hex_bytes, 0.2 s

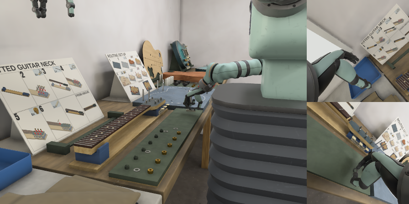R 173 311 1111, -1 100 0, -82 0 57, 5, tips 14 25 91, 15 49 92, 6 38 54. L -227 -60 631, 0 100 0, 94 0 -34, 70, tips 12 2 105, 18 -80 105, 3 -81 105. Base. Camera 329, 0 24 97, 100 0 0

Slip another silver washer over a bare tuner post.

7FD7FE7CA800800800FFF800800800800800800800800800800800800800800800224800800800800800800800800800800800800
